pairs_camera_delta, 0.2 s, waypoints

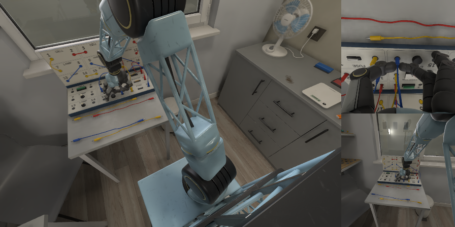R -315 -143 899, -13 44 89, -91 31 -28, 4, tips 0 -16 158, 30 94 176, 0 11 161, -30 94 176. Base. Camera 692, 0 -60 -80

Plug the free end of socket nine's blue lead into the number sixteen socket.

position x=+0 y=+6 z=+8 rotation rx=-0.5 ry=+0.1 rz=-0.1 grip=-4 thumb thumb_x=+0 thumb_y=+13 thumb_z=-8 index index_x=+0 index_y=+0 index_z=+0 middle middle_x=+0 middle_y=-22 middle_z=-14 ring ring_x=+0 ring_y=+0 ring_z=-1 | base forward=+0 left=+0 turn_left=+0.0
